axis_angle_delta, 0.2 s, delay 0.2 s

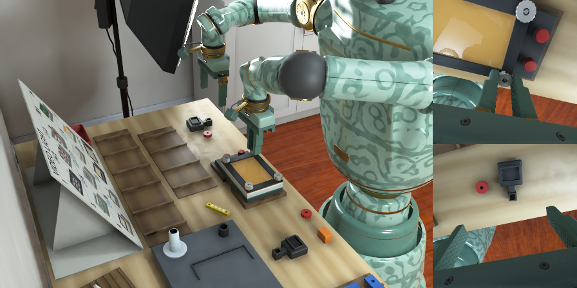R 346 -366 118, 1 0 -100, 2 -100 0, 110. L 333 -135 69, 0 0 -100, 5 -100 0, 18. Base. Camera 871 808 825, -34 -75 -57, -91 42 -1

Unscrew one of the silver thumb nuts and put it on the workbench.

right position: 0.0 0.0 0.0
left position: 0.0 0.1 0.3; rotation: 0.04 -0.04 1.00 4.4; gripper: 1.0
base: 0.0 0.0 0.0
